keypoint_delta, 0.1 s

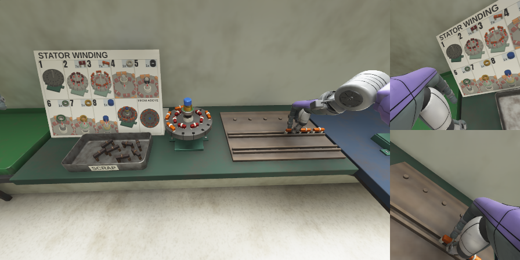R 353 349 414, 0 100 0, -4 0 100, 1, tips 15 35 125, 16 59 126, 6 43 74, -10 40 66. L -434 180 274, 0 100 0, 46 0 -89, 21, tips 15 -22 124, 15 -71 125, 6 -43 74, -10 -40 66. Base. Head -3 41. Camera 384, 0 66 75, 100 0 0

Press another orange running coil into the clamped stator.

R500501500500499504500499495t501510496i501490496m500500498r500500498 L500500500498500504502500496t500500500i500500500m500500499r500500500 B500500500
